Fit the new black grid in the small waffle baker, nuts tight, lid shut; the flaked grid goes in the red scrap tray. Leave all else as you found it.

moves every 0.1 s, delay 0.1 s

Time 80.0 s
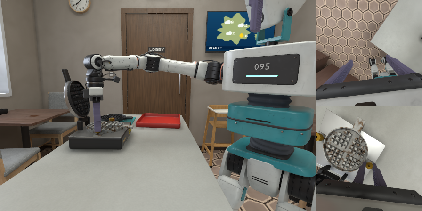C509 R438555423500600500551500414026e491483476 L554481320500600500434500575128e620447320

R500499501500453500500
R500500501500453500500
R500500501500453500500e500499500
R500500501500453500500
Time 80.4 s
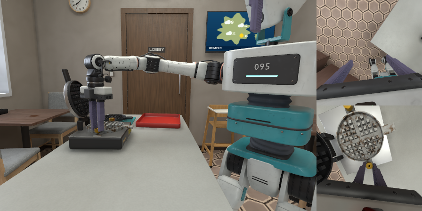C509 R438555423500600499595500469026e491484476 L554481320500600500434500575128e620448320

R500500501501453500500
R500500501501453500500
R499500502500455500500
R499500502500465500500
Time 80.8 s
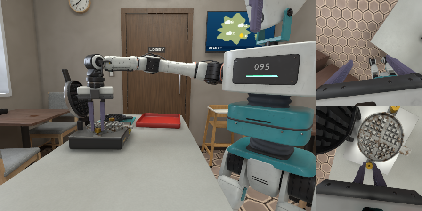C509 R438555423500600499593500538026e491485477 L554481320500600500434500575128e620448320

R499499502500475500500
R499499501501472500500
R499500501501465501500
R499500501500462501500e500499501
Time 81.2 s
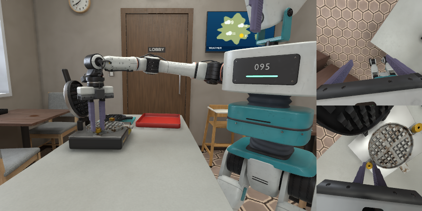C509 R438554423500600499566500575026e491485477 L554481320500600500434500575128e620448320

R499500501500461500500
R499500501500460500500
R499500500500460501500
R499500500500461501500
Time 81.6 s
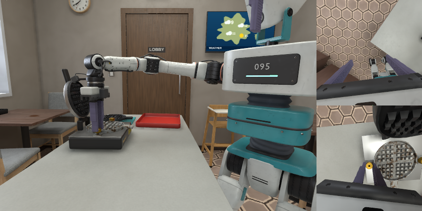C509 R438555423501600499511501599026e491486477 L554481320500600500434500575128e620447320

R499499500501461500500
R499499500501460500500e500498497
R499499500500463501500
R499499500499477501500
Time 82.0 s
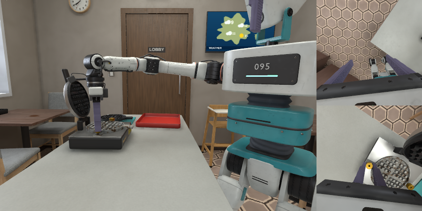C509 R438554423501600500454500589026e491485477 L554481320500600500434500575128e620447320

R499500500
R499500500500499500500
hold
hold
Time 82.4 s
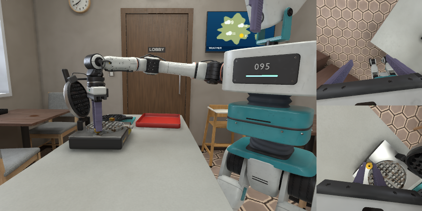C509 R438554423501600499448501585026e491486477 L554481320500600500434500575128e620447319

R499498500
R499497500
hold
hold
hold
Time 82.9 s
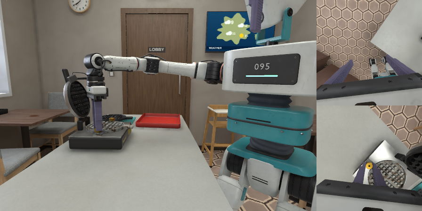C509 R438554423501600499448501585026e491486477 L554481320500600500434500575128e620447319

R500496500
R500493500
R501493500
R501494499
R500493499
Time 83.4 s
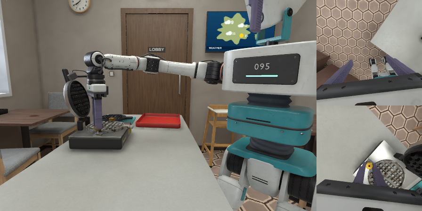C509 R438551423500600499448501585026e491485477 L554481320500600500434500575128e620447320

R500492500
R500495500
R500498500
hold
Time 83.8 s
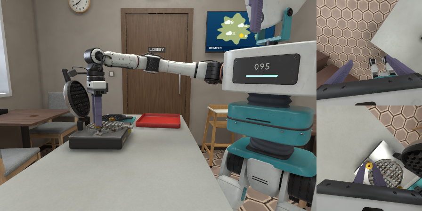C509 R438549423501600499448501586026e491484477 L554481320500600500434500575128e620447320

hold
R504499491500504500500
R508497481500508500500
R510498477501509500500
R510500478500509500500
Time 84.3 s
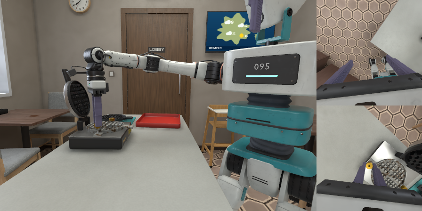C509 R440548418501600500455501589026e490483473 L554481320500600500434500575128e620447320

R510505483500508500500
R509509486499508500500
R507510487499508500500
R507509487500507500500
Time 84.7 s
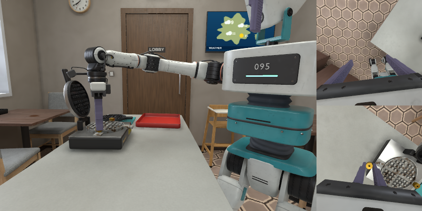C509 R444551410500600499467501594026e490484470 L554481320500600500434500575128e620447320

R506509487500507500500
R505509488500507500500
R503510492500506500500
R502512496500505500500e500501497
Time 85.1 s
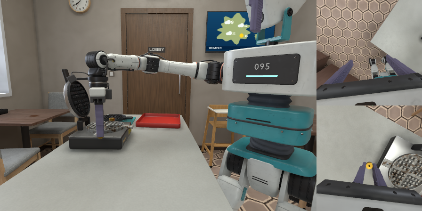C509 R446555405500600500477500597026e490486466 L554481320500600500434500575128e620447320

R501513498499505500500
R500512497499505500500
R501513498500504500500
R501512498500504500500
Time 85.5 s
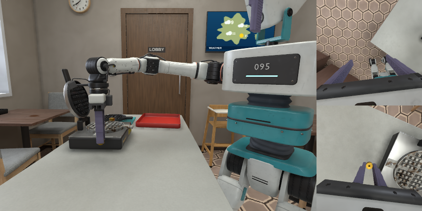C509 R446561404500600499485501599026e489487465 L554481320500600500434500575128e620447320

R501511498500503500500
R501510500500502500500
R501509501500502500500
R501508501
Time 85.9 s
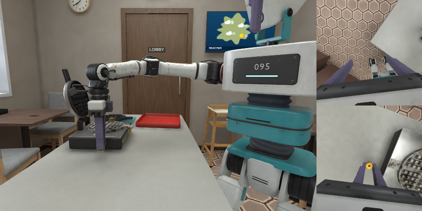C509 R447566403500600499489501599026e489489465 L554481320500600500434500575128e620447320

R500508500500501500500
R500508500500502500500
R500505500
hold
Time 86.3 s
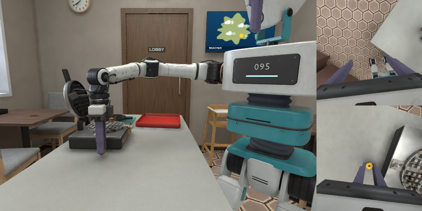C509 R447569404501600499491501600026e489490465 L554481320500600500434500575128e620447320

hold
R500501500
R500502499
R500503499
R500503499
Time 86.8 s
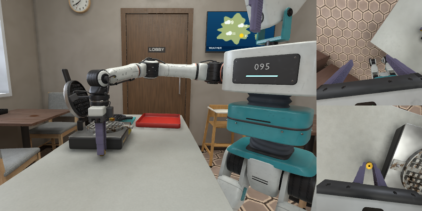C509 R447570403501600499491501600026e489491465 L554481320500600500434500575128e620447320

hold
hold
hold
R500501500
R500502500
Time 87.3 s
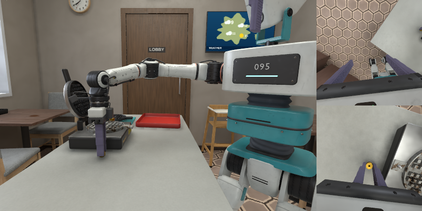C509 R447571403500600499491501600026e489491465 L554481320500600500434500575128e620447320

R500502500
hold
hold
R500501500
hold
hold
R500502500500500500516
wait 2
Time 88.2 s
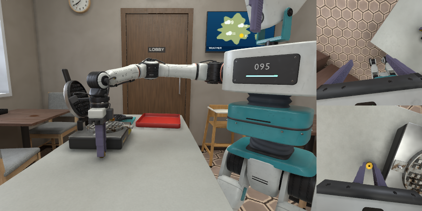C509 R447571403500600499491501600026e489491465 L554481320500600500434500575128e620447320

hold
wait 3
R500499500
hold
hold
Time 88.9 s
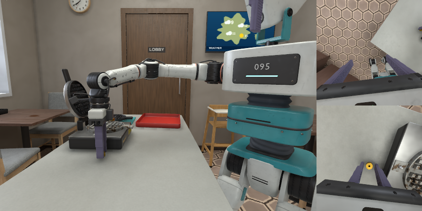C509 R447572403500600499491501600042e489491465 L554481320500600500434500575128e620447320

hold
R500495500500514500500
R500489501500529500500
R500486501500534500500
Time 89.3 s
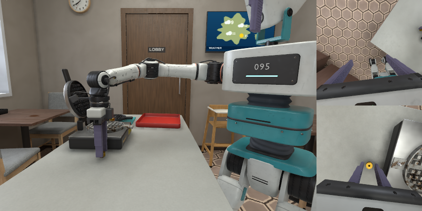C509 R447569403500600499513501599042e489490465 L554481320500600500434500575128e620447320

R500485501500535500500
R500483500500535500500e501488500
R500482500500534500500
R500480502500534500500
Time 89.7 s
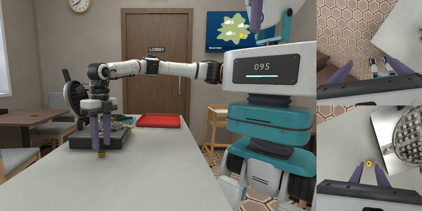C509 R447562404499600499561501579042e490486466 L554481320500600500434500575128e620448320

R500479504500535499500
R500480505500535499500
R501481507500534500500
R501482510500534500500
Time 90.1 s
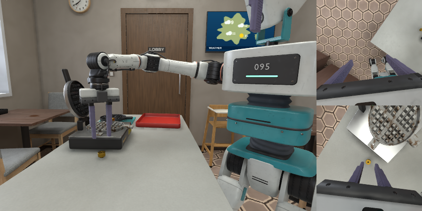C509 R447553406500600499593501538042e490482468 L554481320500600500434500575128e620448320

R501482515500534500500
R502484519500534500500
R502486524500535500500
R501490524500535499500e504493520
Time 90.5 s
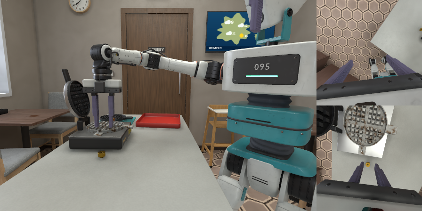C509 R448546414499600499599501486042e491480476 L554481320500600500434500575128e620448320

R500494524500534499500
R500496524501534500500
R500497525501535500500
R501497526500535500500
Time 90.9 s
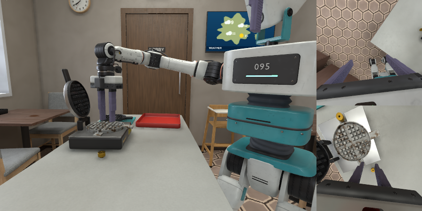C509 R449544425499600500578501438042e493478485 L554481320500600500434500575128e620447320

R502497528500534500500
R500498528500534499500
R499499528500534499500
R499498527500534500500
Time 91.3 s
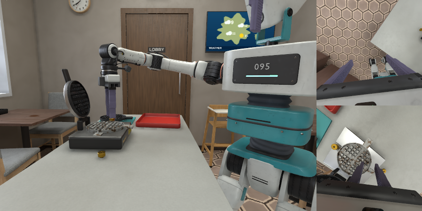C509 R449543437500600500537500407042e496481495 L554481320500600500434500575128e620447320

R499498527501534500500e508502518
R498499527501535500500e507502516
R497500526500535500500e507505516
R495501527500534500500e507506515
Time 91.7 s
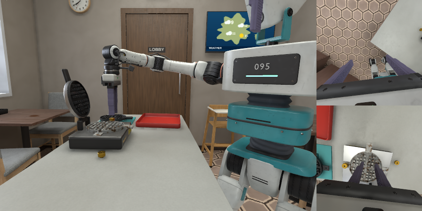C509 R448542448499600500485500401042e500482503 L554481320500600500434500575128e620447319

R494502527500534499500e506506512
R493502526500534499500e506505511
R493502525501534500500
R494502523501534500500
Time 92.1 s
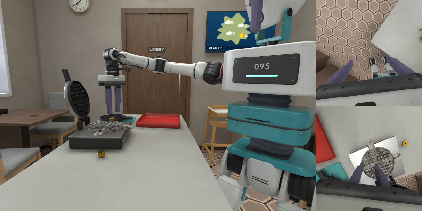C509 R445543460500600500437500422042e503485508 L554481320500600500434500575128e620447319

R493503522500534500500
R493503520500534500500
R493504518501535500500
R494504515501535500500
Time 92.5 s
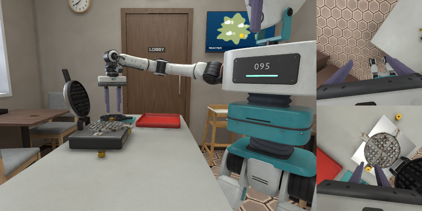C509 R443545469501600500407501464042e504487510 L554481320500600500434500575128e620447319

R494505513500534500500
R495507510500534500500
R495510508500534500500
R495512506500534500500
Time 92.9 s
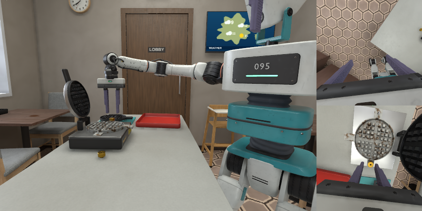C509 R440548474501600500401501516042e505488511 L554481320500600500434500575128e620447319

R495512505500532500500
R497508503501520500500
hold
hold
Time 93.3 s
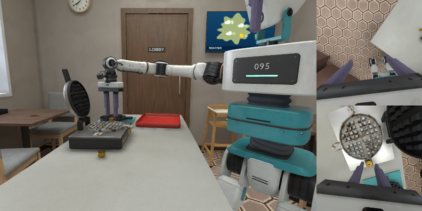C509 R439551475501600500411501545042e504489511 L554481320500600500434500575128e620447319

hold
R500503500500503500496
R501506501500506500500
R501507501500507500500
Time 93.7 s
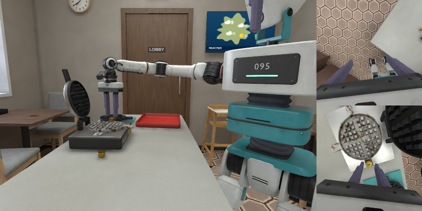C509 R439552475501600500413501549042e505489511 L554481320500600500434500575128e620447319

R501507500500508500500
R501507500500508500500
R500506500499507500500
R500504500499504500500
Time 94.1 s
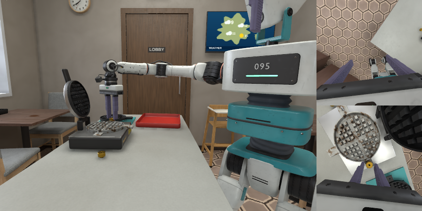C509 R439555475501600500419501559038e505490512 L554481320500600500434500575128e620447319

hold
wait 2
R500500499
R499500498500500500462e500496498
hold
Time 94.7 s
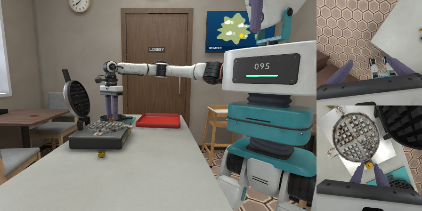C509 R439556475501600500420501560038e505489512 L554481320500600500434500575128e620447319

hold
hold
R500501500500497500500
R500501500500483500500
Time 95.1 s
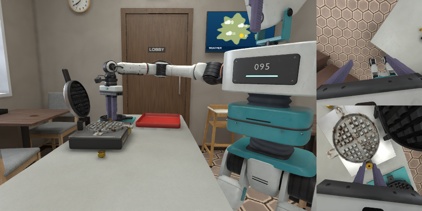C509 R439556475501600500420501559026e505489511 L554481320500600500434500575128e620447320

R500500500500467500500
R500500501500460500500
R501500501500460500500
R501500501500460500500
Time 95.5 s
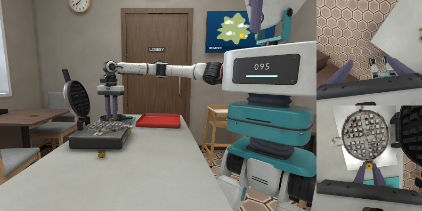C509 R439556475501600500401501515026e505490511 L554481320500600500434500575128e620447320

R501500501500459500500
R501500501500459500500
R501500501500461500500
R501500501500469500500e501496500
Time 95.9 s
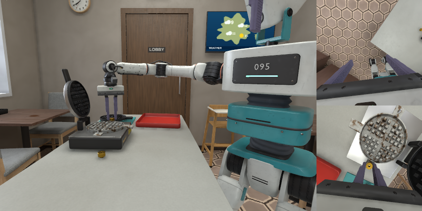C509 R439556475501600500411501455026e505490511 L554481320500600500434500575128e620447320

R501500501500475500500
R501500501500471500500
R501500501500463500500
R501500501500459500500
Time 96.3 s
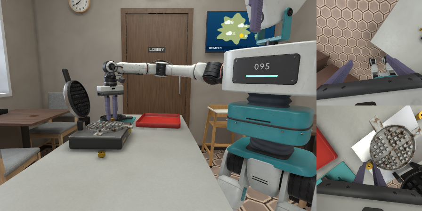C509 R439556475500600501440501420026e505489511 L553481320500600500434500575128e620447319

R501500501500458500500
R501500501500457500500
R501500501500457500500
R501500501500458500500
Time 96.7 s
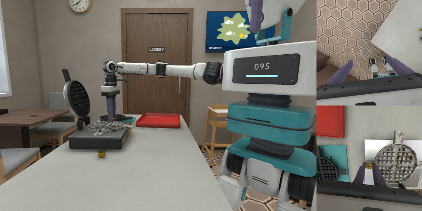C509 R439556475500600501500501400026e505489511 L554481320500600500434500575128e620447319

R501500501500458500500
R501500501500458500500
R501500501500458500500
R501500501500458500500e501497500
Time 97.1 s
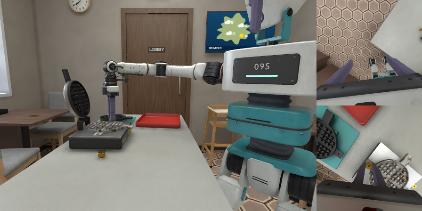C509 R439556475499600500560501420026e505490512 L554481320500600500434500575128e620447319

R500500501500458500500
R500500501500458500500
R500500501500458500500
R500500501500458500500
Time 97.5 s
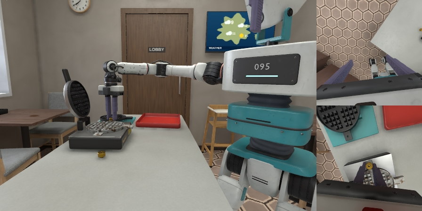C509 R439556475499600500596501472026e505490512 L554481320500600500434500575128e620447320

R500500501500459500500
R500500501500468500500
R500500501500475500500
R500500501500471500500
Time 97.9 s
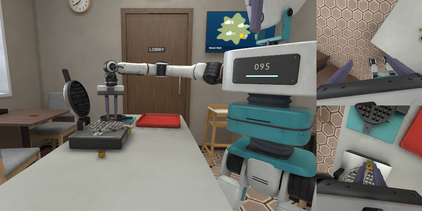C509 R439556475499600499597501525026e505490512 L554481320500600500434500575128e620447320

R500500501500464500500
R500500501500461500500
R500500501500460500500
R500500501500459500500e500497499
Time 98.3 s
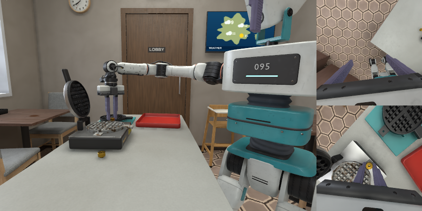C509 R439556475500600499570501572026e505490512 L554481320500600500434500575128e620447320

R500500501500459500500
R500500501500459500500
R500500501500459500500
R500500501500459500500
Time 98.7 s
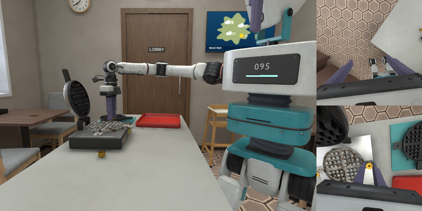C509 R439556475501600499514501599026e505490512 L554481320500600500434500575128e620447319

R500500501500462500500
R500500501500477500500
R500500501500492500500
hold
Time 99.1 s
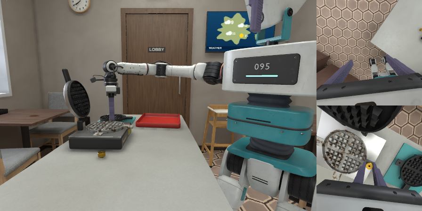C509 R439556475501600499471501596026e505490511 L554481320500600500434500575128e620447319

hold
R500500501500500500514
R500500501500500500512
hold
hold
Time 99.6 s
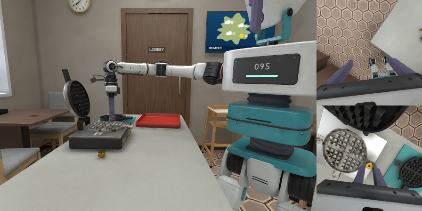C509 R439556475501600500470501595039e505490512 L554481320500600500434500575128e620447319

R500500499500504500500
R500500499500522500500
R500500500500540500500
R500500500500548500500
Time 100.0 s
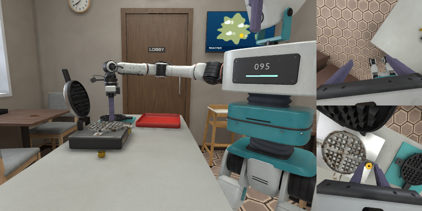C509 R439556475501600500492501600038e505490512 L554481320500600500434500575128e620447319

R500500500500549500500e501498500
R500500500500549500500
R500499499500550501500
R501500500500550500500
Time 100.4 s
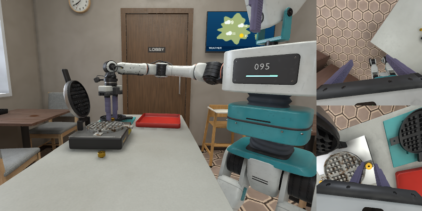C509 R439555475500600499562500579038e505490512 L554481320500600500434500575128e620447320

R500500500500549500500
R500500500500549500500
R500500500500550500500e500497499
R500500500500550500500
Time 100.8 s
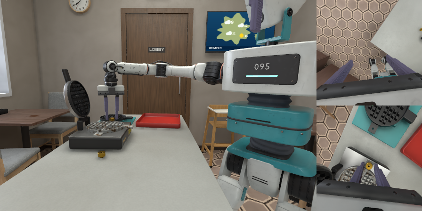C509 R439556475500600500599500515038e505490512 L554481320500600500434500575128e620447320

R499499499500549500500
R500500500500549500500
R500500500500550501500
R500500501500550500500
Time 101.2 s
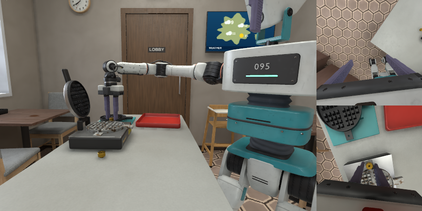C509 R439555475500600500582500443038e505490512 L554481320500600500434500575128e620447319

R500500500500549500500
R500501500500549500500
R500500500500550500500e501498500
R500500500500550500500
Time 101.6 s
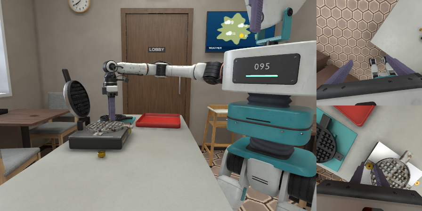C509 R439556475500600501521501402038e505490511 L554481320500600500434500575128e620447319

R500499499500549500500
R500500500500549500500
R500500500500550500500
R501501500500550500500
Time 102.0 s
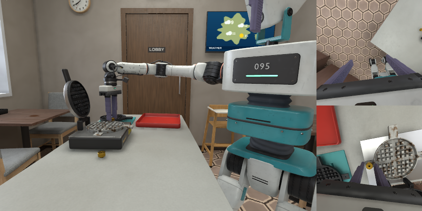C509 R439555475500600500448500414038e505490511 L554481320500600500434500575128e620447319

R501500500500549500500e501497500
R500499500500549500500
R500499500500549500500
R500501501501550500500
